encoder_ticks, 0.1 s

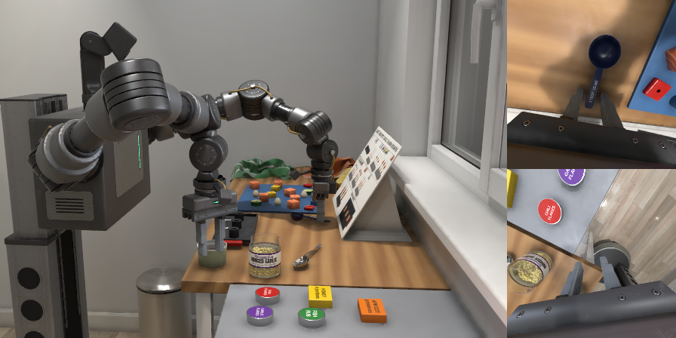R joints 125 41 -115 134 -72 18 45, 400 -268 102, 0 0 -100, -71 -71 0, 32. L joints 106 18 -126 68 -67 26 138, 641 258 17, 0 0 -100, 4 100 0, 32. Torso joints 655. Base. Camera 613 -1344 511, -11 97 -21, 99 11 0
3472,2518,744,3578,1232,2256,2566,32,3256,2258,613,2822,1290,2340,3613,32,655,0,0,2048

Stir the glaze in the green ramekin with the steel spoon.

3471,2518,744,3579,1233,2255,2566,32,3295,2273,632,2862,1297,2348,3577,32,656,0,0,2048
